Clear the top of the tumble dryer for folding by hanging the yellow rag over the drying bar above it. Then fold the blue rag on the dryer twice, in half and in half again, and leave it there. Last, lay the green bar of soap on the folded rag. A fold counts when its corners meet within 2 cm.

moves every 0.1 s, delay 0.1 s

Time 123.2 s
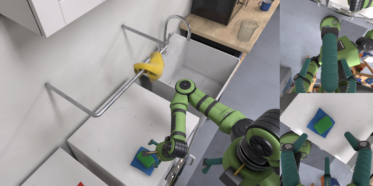C551 R520747359471591531440457567097e552691409 L554633293500600500484500599102e592612246

done
